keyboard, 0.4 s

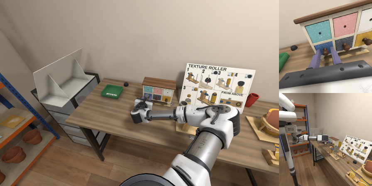R 56 530 571, 30 25 92, 95 0 -31, 33. Base. Camera 610, 0 65 76, 100 0 0

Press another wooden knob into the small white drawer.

> a3 s28 e1 j3
